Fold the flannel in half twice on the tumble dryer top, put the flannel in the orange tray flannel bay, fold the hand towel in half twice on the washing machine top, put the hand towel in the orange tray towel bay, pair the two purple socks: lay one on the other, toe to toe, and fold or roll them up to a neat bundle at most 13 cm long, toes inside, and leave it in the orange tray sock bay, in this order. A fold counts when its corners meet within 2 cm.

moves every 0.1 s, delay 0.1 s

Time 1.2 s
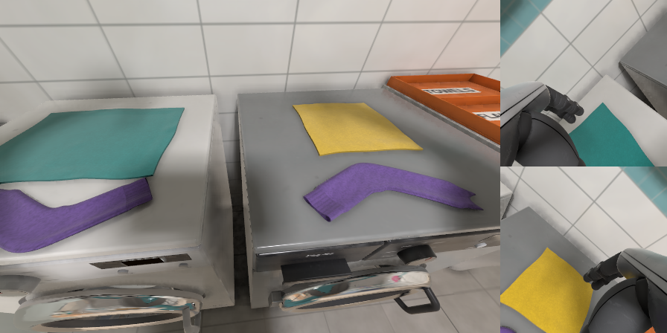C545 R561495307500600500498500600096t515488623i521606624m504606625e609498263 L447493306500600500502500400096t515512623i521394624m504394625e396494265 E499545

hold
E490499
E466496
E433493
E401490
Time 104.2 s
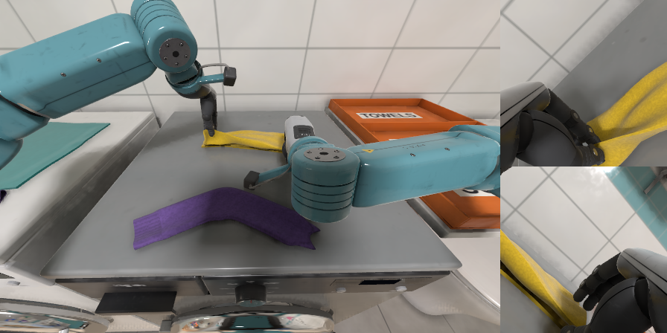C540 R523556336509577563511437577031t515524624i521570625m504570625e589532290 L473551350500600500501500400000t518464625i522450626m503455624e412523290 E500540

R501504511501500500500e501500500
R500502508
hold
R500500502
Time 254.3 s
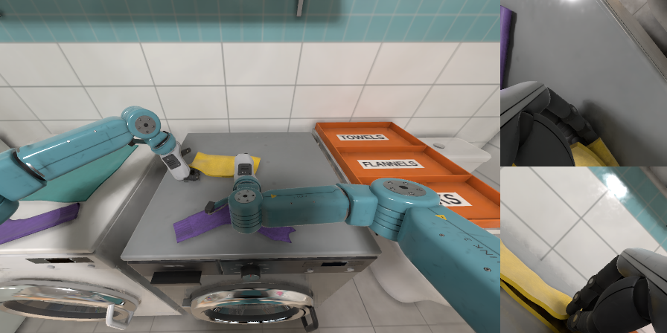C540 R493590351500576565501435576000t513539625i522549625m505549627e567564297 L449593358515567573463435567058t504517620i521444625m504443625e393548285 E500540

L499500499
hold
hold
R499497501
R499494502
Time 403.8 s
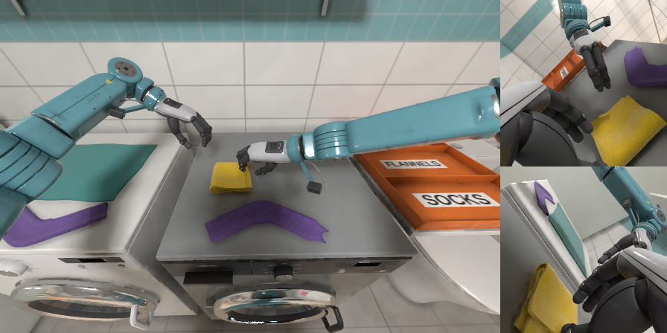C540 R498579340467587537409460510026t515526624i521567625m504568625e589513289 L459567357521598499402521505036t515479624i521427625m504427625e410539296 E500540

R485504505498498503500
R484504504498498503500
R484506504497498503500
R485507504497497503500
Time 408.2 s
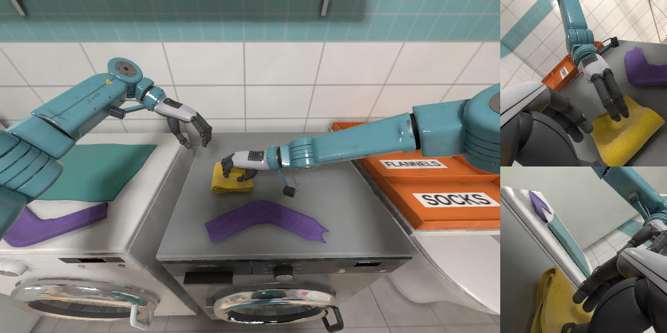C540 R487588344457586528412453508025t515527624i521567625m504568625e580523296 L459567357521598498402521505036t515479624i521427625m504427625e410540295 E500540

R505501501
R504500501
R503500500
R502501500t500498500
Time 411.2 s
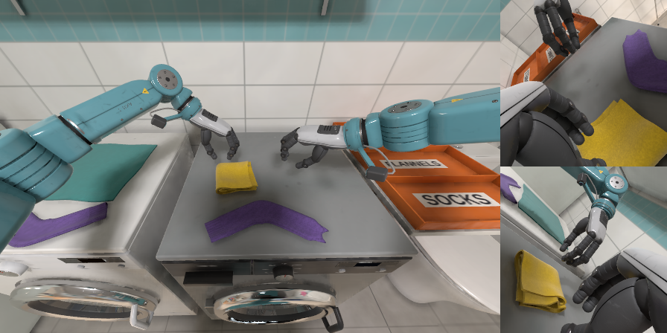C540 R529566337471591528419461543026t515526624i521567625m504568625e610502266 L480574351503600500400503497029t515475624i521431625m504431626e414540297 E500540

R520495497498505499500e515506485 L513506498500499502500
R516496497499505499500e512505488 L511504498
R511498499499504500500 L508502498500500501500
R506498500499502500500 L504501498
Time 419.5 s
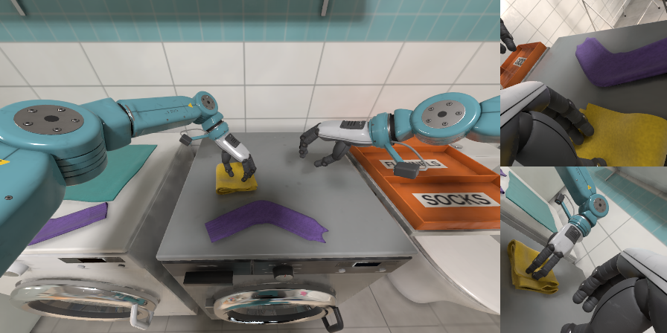C540 R538564335474592528423463551026t515526624i521567625m504568625e615504261 L489591348500600500407500538029t515475624i521431626m504431625e433532300 E500540

L500499500t499500501m501500501
hold
hold
Li500500499
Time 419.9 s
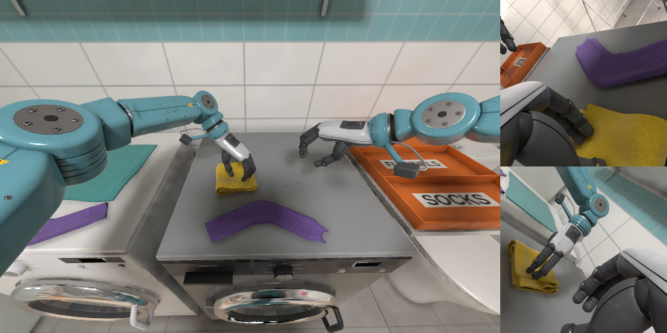C540 R538564335474592528423463551026t515526624i521567625m504568625e615504261 L489590348500600500407500538029t515475625i521431625m505431626e433531300 E500540

Lt500501499
hold
L497501500500497500500
L493501501500493500500m499499500
L490501501500489500500
L490501501500488500500t500498500m500502499
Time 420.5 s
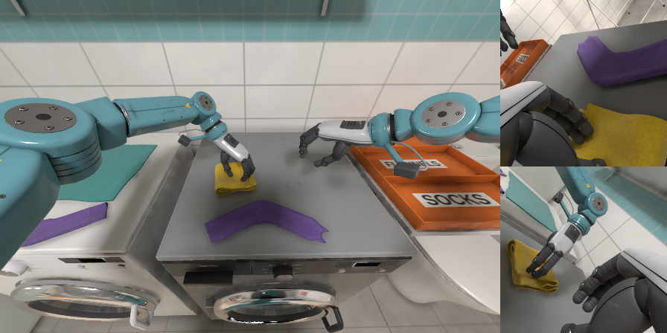C540 R538564335474592528423463551026t515526624i521567625m504568625e615504261 L487591348500600500405500532029t515475624i521431625m504431626e428530300 E500540

L490501502500487500500t501494499i500502500m500503499
L490501502500487500500t501490498i500505499m500505499
L489500501500488500500
L489501501500488500500t500496500i500503500
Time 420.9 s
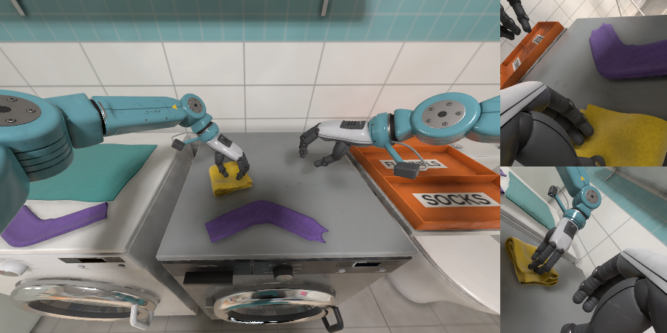C540 R538564335474592528423463551026t515526624i521567625m504568625e615504261 L483591348500600500401500513020t516469623i521433624m504434625e420527298 E500540

L490501501500488500500t500501501i500500501
L490501501500488500500t500503501
L490501502500488500500
L490501502500487500500m500501501
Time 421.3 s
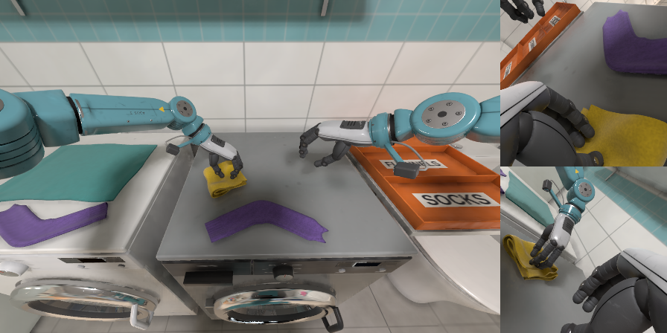C540 R538564335474592528423463551026t515526624i521567625m504568625e615504261 L479591349500600500400500495018t516468623i521434625m504435624e414523295 E500540

L490501501500487500500t500502501
L490501501500488500500t500503501
L489501501500488500500t500502501
L489501501500488500500m500501500
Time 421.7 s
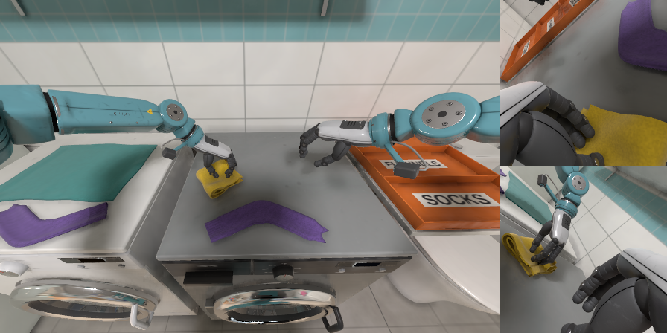C540 R538564335474592528423463551026t515526624i521567625m504568625e615504261 L475591349500600500403500477020t515470624i521434625m504436625e410520292 E500540

L490501501500488500500
L490501502500488500500
L490501502500488500500
L490501501500488501500
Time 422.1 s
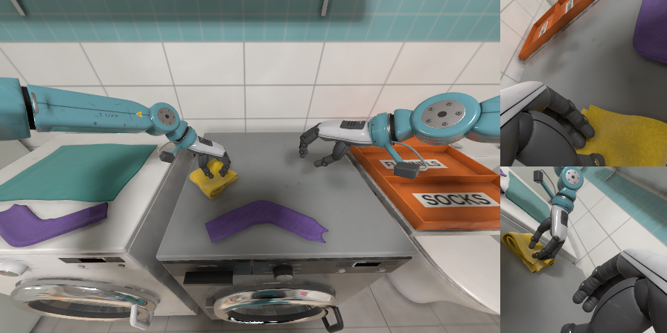C540 R538564335474592528423463551026t515526624i521567625m504568625e615504261 L470591350500600500408501460019t515470624i521434625m504436625e407515289 E500540

L490501501500487501500
L490501501500487500500
L490501501500488500500
L489501502500488500500
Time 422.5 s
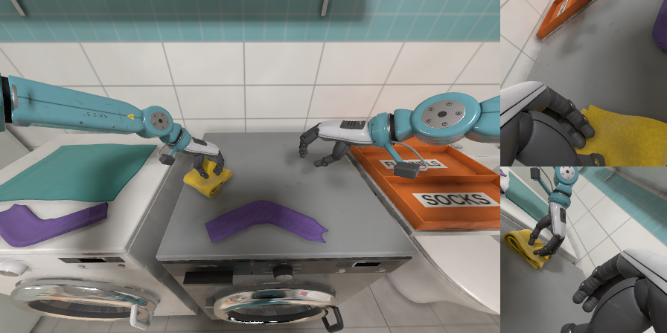C540 R538564335474592528423463551026t515526624i521567625m504568625e615504261 L466591350500600500418500443019t515470624i521434625m504437625e408509287 E500540

L490501502500488500500
L490501501499488500500
L490501501499488500500
L491501502500491500500
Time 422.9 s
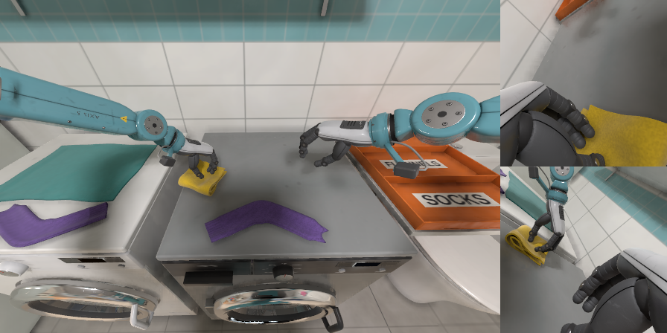C540 R538564335474592528423463551026t515526624i521567625m504568625e615504261 L462591351501600500429500430019t516470624i521434625m504437625e408505285 E500540

hold
L499501501
hold
hold
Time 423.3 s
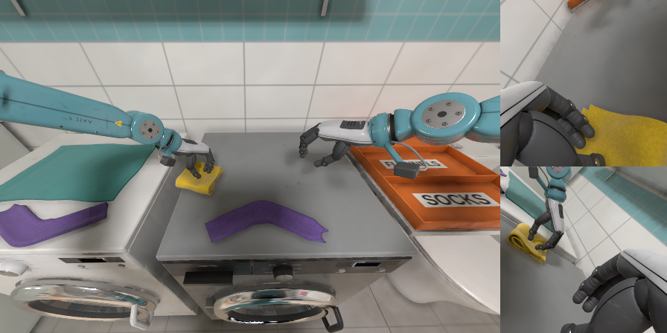C540 R538564335474592528423463551026t515526624i521567625m504568625e615504261 L460591351501600500433500426019t516470624i521435625m504437625e407505285 E500540

hold
L498501500
L495501500
L493501499500500501500
L493501499
L493501499
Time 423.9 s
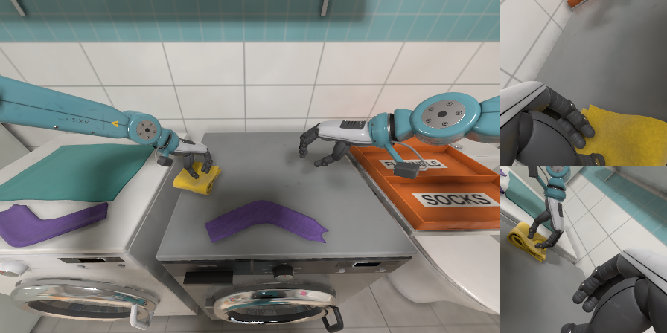C540 R538564335474592528423463551026t515526624i521567625m504568625e615504261 L458591351500600500433500426019t516470624i521434625m504437625e405506284 E500540

L494501499
L494501499500501500500
L493501499
L493501499
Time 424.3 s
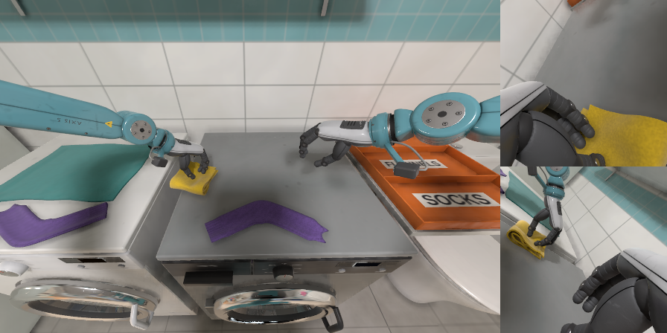C540 R538564335474592528423463551026t515526624i521567625m504568625e615504261 L455591351500600500432500426019t516470624i521434625m504437625e403507283 E500540

L494501499
hold
hold
L500500500
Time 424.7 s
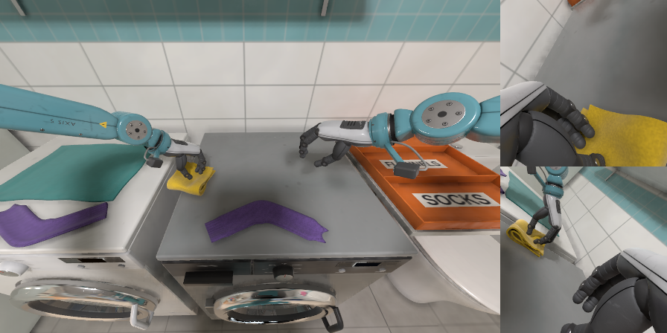C540 R538564335474592528423463551026t515526624i521567625m504568625e615504261 L454591350500600500432500426019t516470624i521434625m504437625e401507282 E500540

hold
hold
hold
L500497500500501500500t499503501i500497501m500498501
L500494500t499515502i500487502m500486502
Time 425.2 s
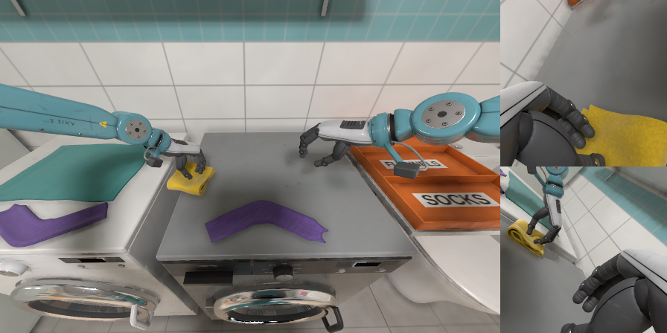C540 R538564335474592528423463551026t515526624i521567625m504568625e615504261 L454590350500600500432500427020t516471624i521434625m504437625e401507282 E500540

L499489500500502500500t499526501i500475501m500475501
L500485500500503499500t500528499i500474499m500472499
L499484500501506497500m500480498
L498485501503510495500
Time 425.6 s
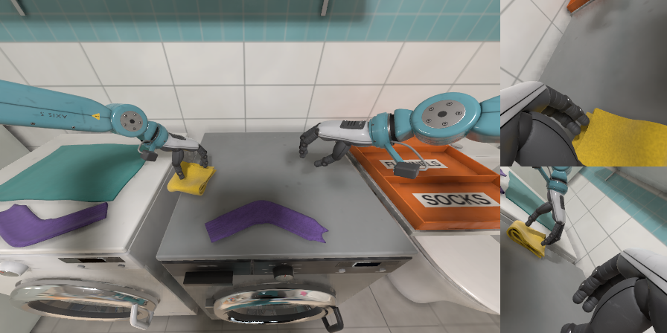C540 R538564335474592528423463551026t515526624i521567625m504568625e615504261 L453584350502600501428502430075t515498625i521407626m504408626e398508280 E500540

L496486501504512494500
L496487502505514493500t500501500
L496489502506514492500
L494491502505514492500
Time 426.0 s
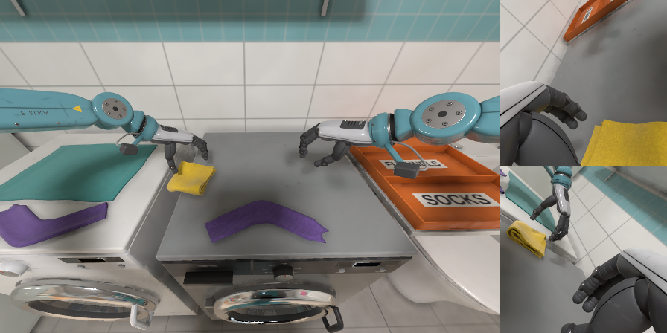C540 R538564335474592528423463551026t515526624i521567625m504568625e615504261 L452579351512599507417514446082t515502624i521405625m504405625e389518278 E500540

L493494501505514492500
L492497501505514491500
L490500501504514490500
L488502502503514490500
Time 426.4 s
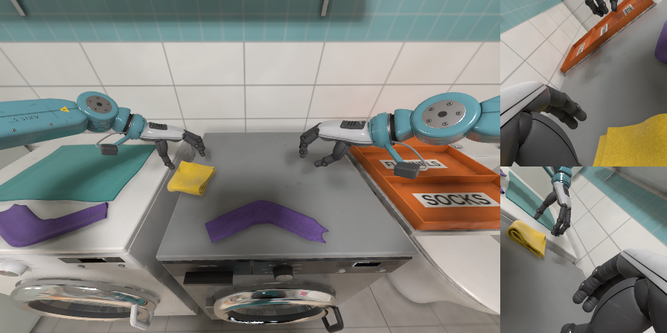C540 R538564335474592528423463551026t515526624i521567625m504568625e615504261 L449577352527596509410528466082t515501624i521405625m504405625e385529277 E500540

L485504502502513490500
L485504501502513490500
L486505501503514490500
L488506502503514490500
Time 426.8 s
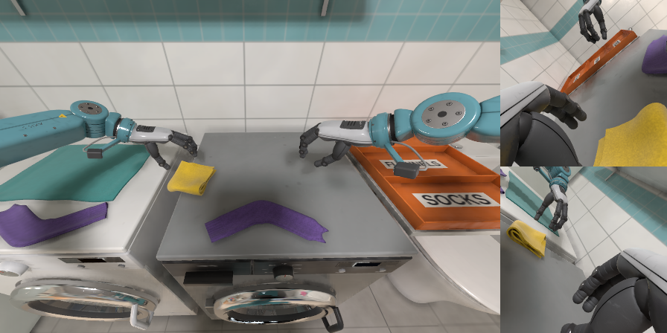C540 R538564335474592528423463551026t515526624i521567625m504568625e615504261 L444578352542590506411543485082t515501624i521405625m504405625e387538280 E500540

L490510502501513490500
L492514502500512490500
L494517501500511490500
L496518501500509492500
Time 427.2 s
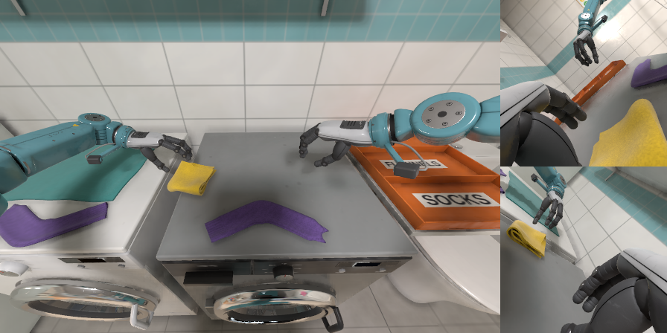C540 R538564335474592528422463551026t515526624i521567625m504568625e615504261 L441583352556583499417556501082t515501624i521405625m504405625e396547288 E500540

L497515502500507494500
L499510500500505496500
L501505499
L501502499
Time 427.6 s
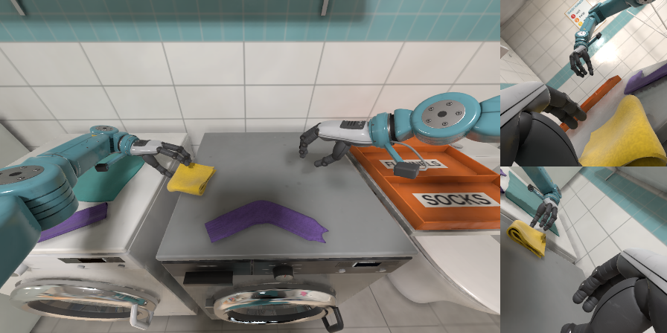C540 R538564335474592528423463551026t515526624i521567625m504568625e615504261 L440588352562578495422562507082t515501624i521405625m504405625e411554295 E500540

hold
hold
hold
hold
L500501500t500502500i500498500m500498500e509502503
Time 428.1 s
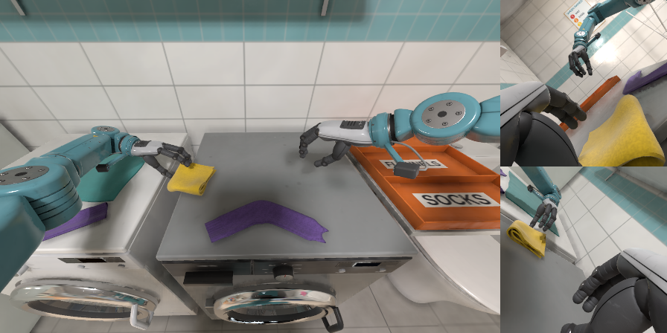C540 R538564335474592528423463551026t515526624i521567625m504568625e615504261 L440588352561579494422562507082t515501624i521405625m504405625e411553295 E500540

L501502500t500506500i500494500m500494500
L504504500e500502500
L505506500e490501497
L506508500
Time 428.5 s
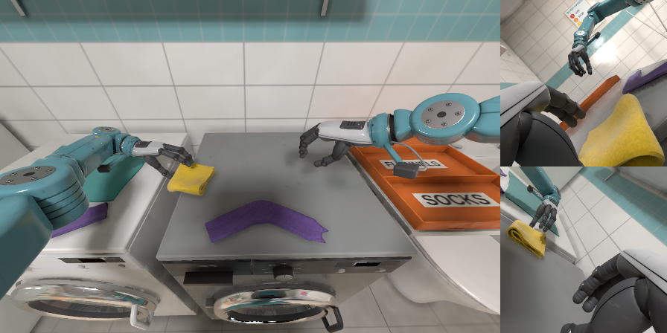C540 R538564335474592528423463551026t515526624i521567625m504568625e615505261 L441589352561579494422562507093t515507624i521399625m504400625e411554295 E500540

L506508500
L506509500
L505509500
L506509500
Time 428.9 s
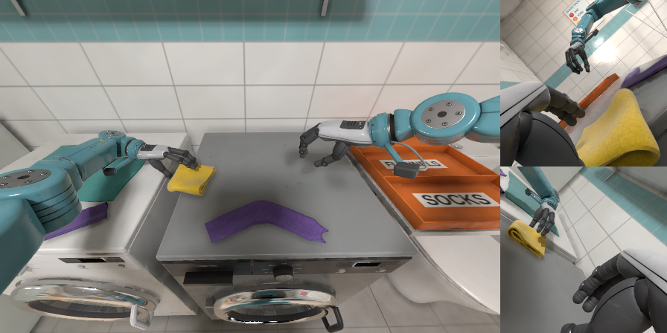C540 R538564335474592528423463551026t515526624i521567625m504568625e615504261 L444593352561579494421561507094t515508624i521399625m504399625e411556295 E500540

L507508499
L508506499
L509504500
L509503500
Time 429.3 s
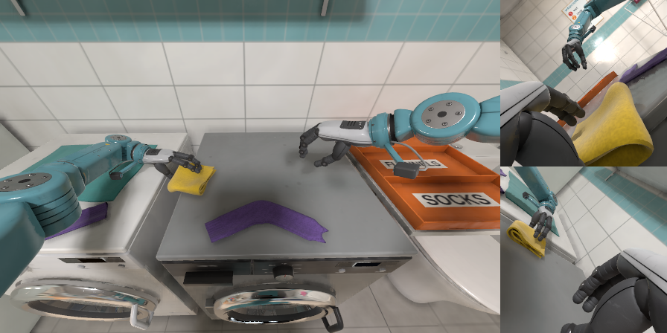C540 R538564335474592528422463551026t515526624i521567625m504568625e615504261 L447596352561579494421561507094t515508624i521399625m504399625e410557294 E500540

L508501500
L506500500
L505500500
hold
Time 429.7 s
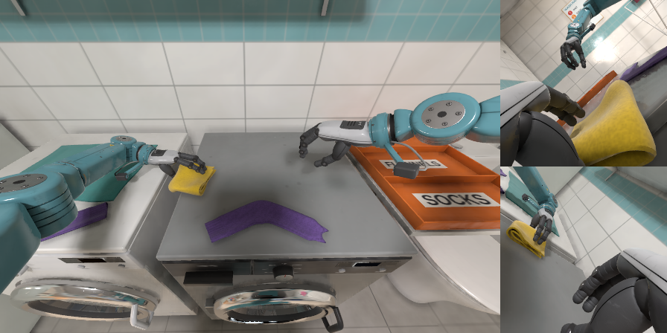C540 R538564335474592528423463551026t515526624i521567625m504568625e615504261 L450596352561579494421561507094t515508624i521399625m504399625e408556293 E500540

hold
hold
L500498499
L500496499
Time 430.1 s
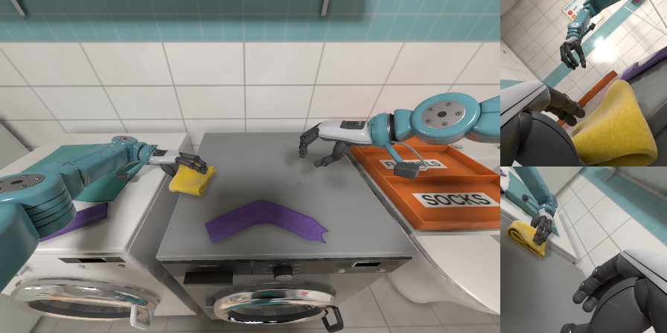C540 R538564335474592528423463551026t515526624i521567625m504568625e615504261 L450596352561579494421561507094t515508624i521399625m504399625e407556293 E500540

L500494499
L501492498
L501491499
L501491500
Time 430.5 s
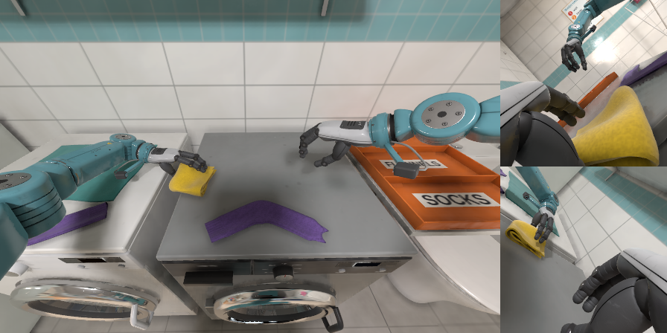C540 R538564335474592528422463551026t515526624i521567625m504568625e615504261 L451593351561579494421561507094t515508624i521399625m504399625e404554292 E500540

L501491500
L500491500
L500491500
L500492500
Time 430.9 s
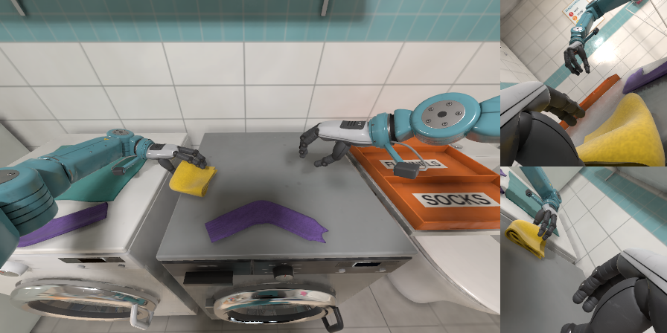C540 R538564335474592528423463551026t515526624i521567625m504568625e615504261 L451589351561579494421561507094t515508624i521399625m504399625e403552291 E500540

L501493500
L501495500
hold
hold
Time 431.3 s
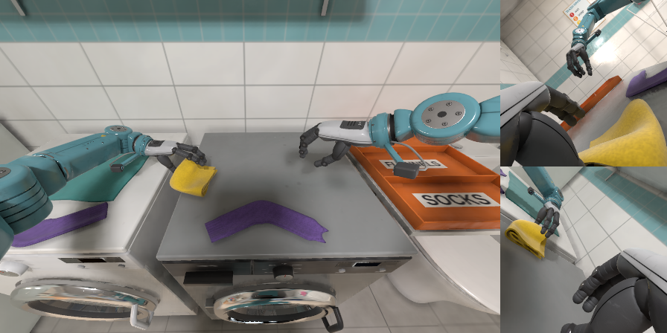C540 R538564335474592528423463551026t515526624i521567625m504568625e615504261 L451587351561579494421561507094t515508624i521399625m504399625e402551291 E500540

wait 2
L499500500t500498500i500503500m500502500
L498501500t500495500i500506500m500505500
L496502500i500506500
L494503501t500495500i500506500m500505500
L493503501t500495500i500506500m500505500
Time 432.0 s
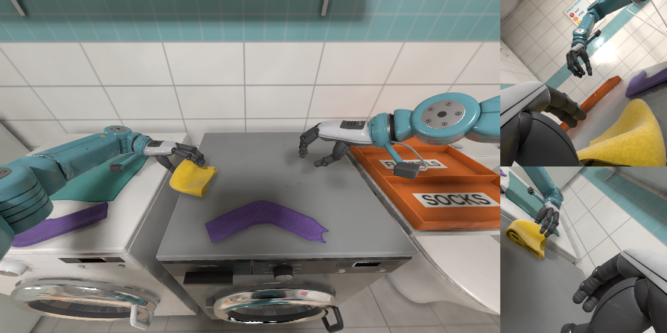C540 R538564335474592528423463551026t515526624i521567625m504568625e615504261 L450588351561579494421561507084t515503624i521405625m504403625e403552291 E500540

L493503501t500495500i500506500m500505500
L492504501t500495500i500506500m500505500
L492504501t500495500i500506500m500505500
L492504501t500496500i500506500m500505500
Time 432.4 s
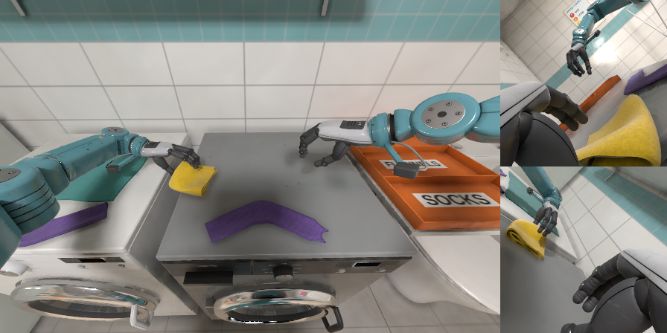C540 R538564335474592528423463551026t515526624i521567625m504568625e615504261 L447589352561579494422562507071t515497624i521412625m504409625e405553292 E500540

L492504501t500496500i500506500m500505500
L493504501t500496500i500506500m500505500
L494503501t500496500i500505500m500505500
L495502500t500496500i500505500m500505500
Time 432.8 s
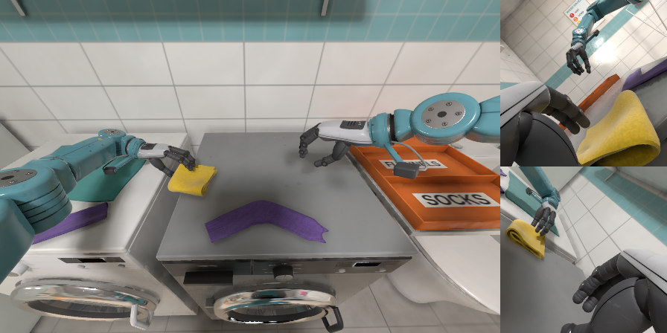C540 R538564335474592528423463551026t515526624i521567625m504568625e615504261 L443591352561579494422562507060t515493624i521420625m504415625e409554294 E500540

L496501500t500496500i500505500m500505500
Lt500496500i500505500m500505500
Lt500495500i500505500m500505500
Lt500495500i500504500m500505500
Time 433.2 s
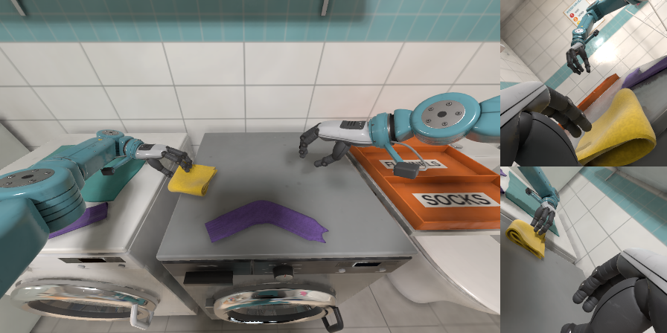C540 R538564335474592528423463551026t515526624i521567625m504568625e615504261 L442591352561579494422562507050t515488624i521426625m504421625e412555295 E500540

Lt500495500i500504500m500505500
L500500500t500495500i500504500m500505500
Lt500495500i500504500m500505500
Lt500495500i500504500m500505500
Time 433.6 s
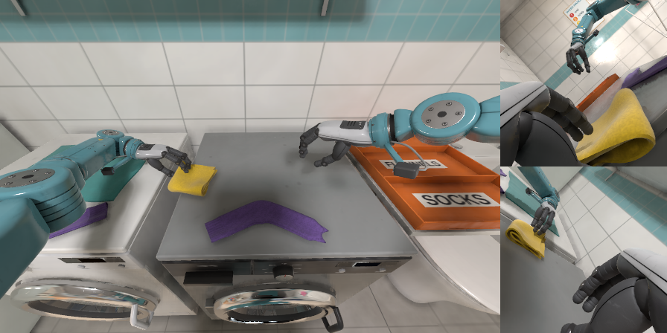C540 R538564335474592528422463551026t515526624i521567625m504568625e615504261 L442591352561579494421561507038t515482624i521431625m504427625e412555295 E500540

Lt500495500i500504500m500505500
Lt500495500i500504500m500505500
Lt500495500i500504500m500505500
Lt500495500i500504500m500505500
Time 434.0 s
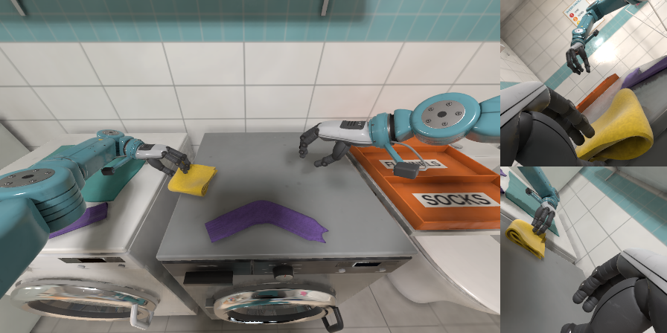C540 R538564335474592528423463551026t515526624i521567625m504568625e615504261 L442591352561579494421561507028t515477625i521435625m504434625e412555295 E500540

Lt500495500i500505500m500505500
Lt500495500i500505500m500505500
Lt500494500i500505500m500505500
Lt500494500i500505500m500505500
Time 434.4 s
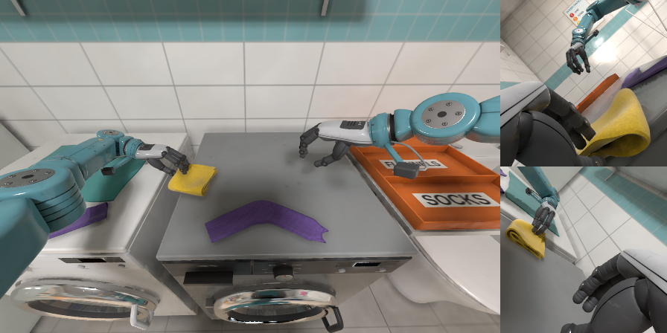C540 R538564335474592528423463551026t515526624i521567625m504568625e615504261 L442591352561579494421561507017t515472625i521440625m504439625e412555295 E500540

Lt500494500i500505500m500505500
Lt500494500i500506500m500506500
Lt500493499i500507499m500506499
Lt500496499i500509499m500507499
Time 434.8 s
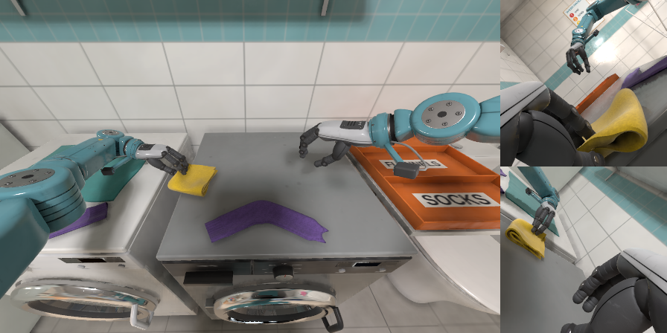C540 R538564335474592528423463551026t515526624i521567625m504568625e615504261 L442591352561579494421561507010t515469626i521443627m504444626e412555295 E500540

Li500506499m500507499
Li500504499m500507499
Lt500490498i499507498m500504498
Lt502476493i498515494m501507496
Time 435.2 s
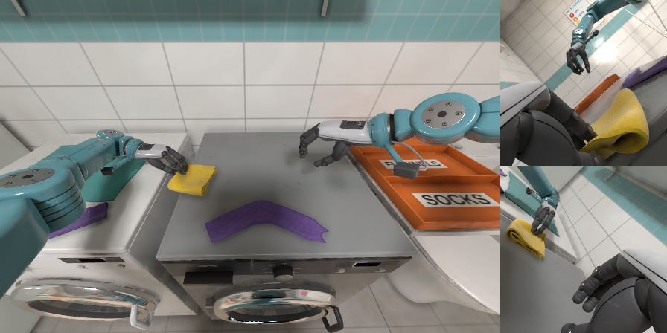C540 R538564335474592528423463551026t515526624i521567625m504568625e615504261 L442591352561579494422562507009t515471626i522447626m504448627e412555295 E500540

Lt504464486i497522490m501511493
Lt505459482i497526487m501514492
hold
hold
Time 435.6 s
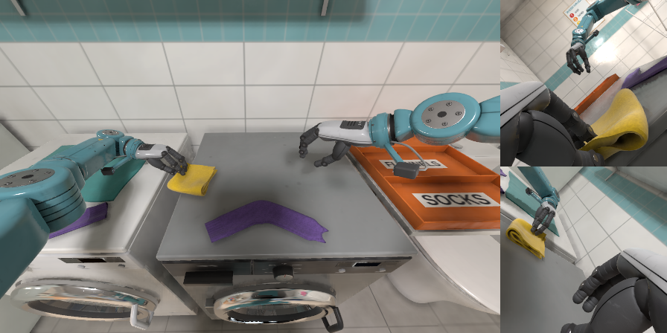C540 R538564335474592528423463551026t515526624i521567625m504568625e615504261 L442591352561579494422562507005t515468625i522448626m507448626e412555295 E500540

Lm497513493
hold
L500499500
L501497500500500501500
L502493501500500502500
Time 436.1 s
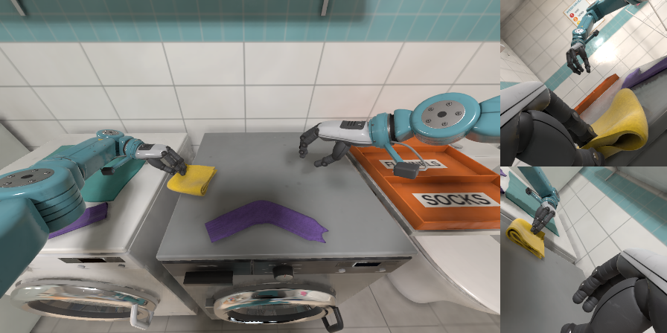C540 R538564335474592528423463551026t515526624i521567625m504568625e615504261 L442591352561579494421561507005t516468625i522448626m509448626e410554294 E500540

L504490500500500502500
L506487499500500502500
L507485498501500502500
L508484499501500503500
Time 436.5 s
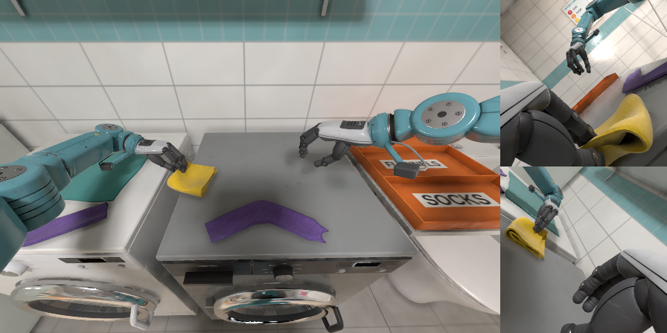C540 R538564335474592528423463551026t515526624i521567625m504568625e615504261 L444586352558581494419559507005t516468625i522448626m509448626e403550292 E500540

L509483500500499504500
L510483500500499505500
L510484499501499505500
L510485499501499505500
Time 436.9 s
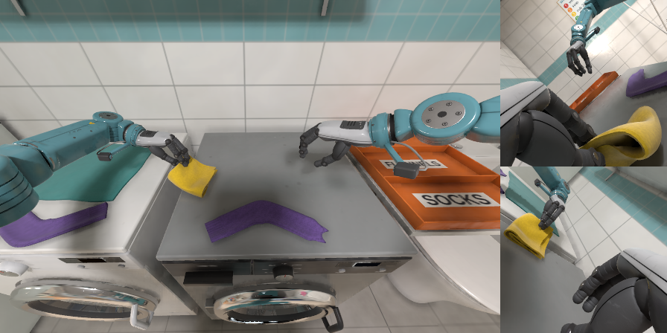C540 R538564335474592528423463551026t515526624i521567625m504568625e615504261 L448579352553585495416553507005t516468626i522448626m509448626e399543290 E500540

L511485499500498505500
L512485499500498504500
L511485499501499504500
L511486500501499505500
